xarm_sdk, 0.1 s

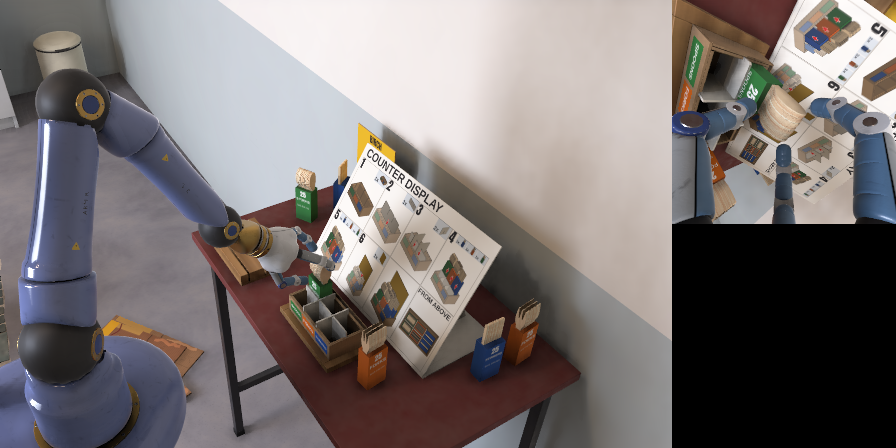R 556 12 941, 72 -15 -68, 66 -14 73, 61, tips 0 -39 147, 33 19 147, -33 19 147. Base. Camera -109 -731 1812, 55 57 -61, 72 -69 1
arm.set_servo_cartesian([555.8, 11.7, 941.1, 132.7, 0.0, 78.1])
arm.set_gripper_position(364)
arm.move_thumb(0.0, -39.0, 146.6)
arm.move_index(32.8, 19.1, 147.0)
arm.move_middle(-33.2, 18.8, 146.9)
base.move(0.0, 0.0, 0.0)

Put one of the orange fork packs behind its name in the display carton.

arm.set_servo_cartesian([554.9, 3.7, 955.1, 134.4, 0.4, 78.1])
arm.set_gripper_position(368)
arm.move_thumb(0.0, -38.9, 146.6)
arm.move_index(33.5, 19.7, 147.0)
arm.move_middle(-34.0, 19.4, 147.0)
base.move(0.0, -0.1, 0.0)
